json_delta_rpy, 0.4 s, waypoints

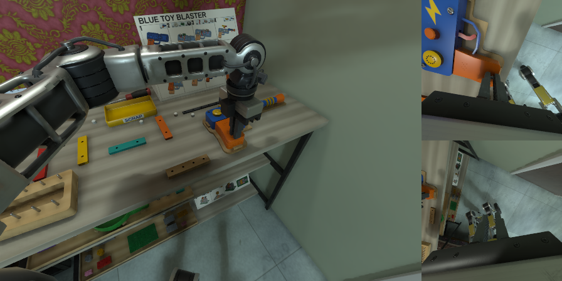R 322 -269 287, 0 0 -100, -26 -97 0, 15. L 485 24 56, 0 0 -100, -73 -69 0, 8. Base. Head 12 45. Camera 120 17 383, 69 15 -71, 21 -98 0

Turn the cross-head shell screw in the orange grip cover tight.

{"right": {"position": {"x": -0.1, "y": 0.0, "z": 0.0}}, "left": {"position": {"x": 0.0, "y": 0.0, "z": 1.0}, "rotation": {"roll": 0.0, "pitch": -0.1, "yaw": 0.0}, "grip": 0.13}, "base": {"forward": -0.2, "left": 0.0, "turn_left": 0.0}}
